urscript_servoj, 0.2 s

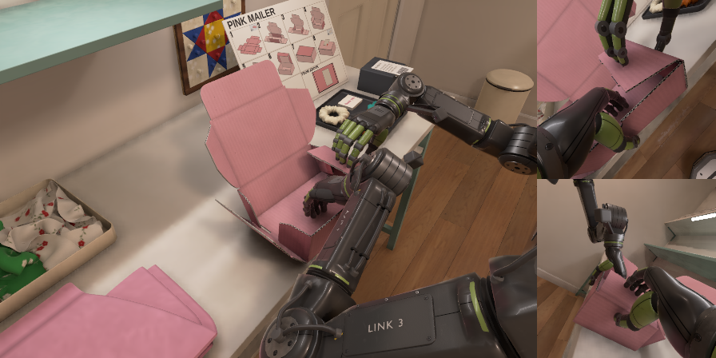R joints 23 32 -16 98 104 -76 -64, 428 -103 85, 4 60 -80, 4 80 60, 55, tips 15 15 124, 21 84 125, 4 86 125, -12 79 122, -28 83 109. L joints 43 23 -67 120 19 -93 60, 400 8 17, -1 0 -100, -97 26 1, 59, tips 15 -12 125, 21 -85 125, 4 -87 125, -12 -81 121, -28 -82 109. Torso joints 341. Base. Camera 135 528 596, 50 -58 -64, -76 -65 0
servoj([0.3932, 0.5504, -0.2737, 1.7085, 1.8100, -1.3298, -1.1159]) # right
rq_move(108) # right
set_thumb([0.015, 0.015, 0.124]) # right
set_index([0.021, 0.084, 0.125]) # right
set_middle([0.004, 0.086, 0.125]) # right
set_ring([-0.012, 0.079, 0.122]) # right
set_little([-0.028, 0.083, 0.109]) # right
servoj([0.7512, 0.3974, -1.1747, 2.0994, 0.3289, -1.6236, 1.0455]) # left
rq_move(98) # left
set_thumb([0.015, -0.012, 0.125]) # left
set_index([0.021, -0.085, 0.125]) # left
set_middle([0.004, -0.087, 0.125]) # left
set_ring([-0.012, -0.081, 0.121]) # left
set_little([-0.028, -0.082, 0.109]) # left
set_torso([0.341])
set_base([0.000, 0.000, 0.0000])

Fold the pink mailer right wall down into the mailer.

servoj([0.4016, 0.5543, -0.2986, 1.7125, 1.7722, -1.3289, -1.0988]) # right
rq_move(92) # right
set_thumb([0.015, 0.008, 0.124]) # right
set_index([0.021, 0.086, 0.125]) # right
set_middle([0.004, 0.086, 0.126]) # right
set_ring([-0.012, 0.086, 0.122]) # right
set_little([-0.027, 0.086, 0.109]) # right
servoj([0.7482, 0.3956, -1.1752, 2.0808, 0.3506, -1.6215, 1.0375]) # left
rq_move(102) # left
set_thumb([0.015, -0.013, 0.125]) # left
set_index([0.021, -0.084, 0.125]) # left
set_middle([0.004, -0.087, 0.126]) # left
set_little([-0.028, -0.083, 0.109]) # left
set_base([0.000, 0.000, 0.0001])
